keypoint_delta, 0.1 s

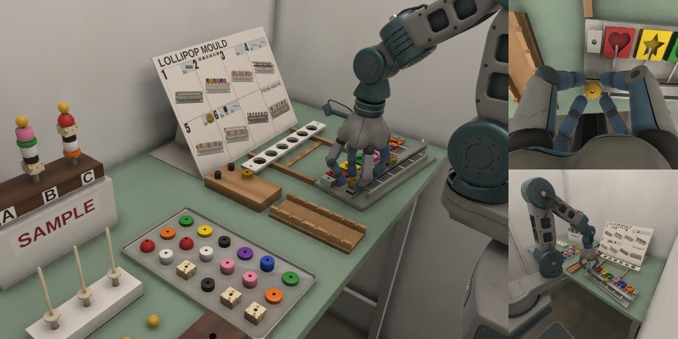R 247 524 836, 0 100 0, 100 0 6, 37, tips 0 -28 157, 28 0 157, 0 28 158, -28 0 157. Base. Camera 1434, 2 52 85, 100 -4 0

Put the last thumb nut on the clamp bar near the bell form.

R500495500504500499495500501t500500500i501500500m500499499r499500500 B500500500
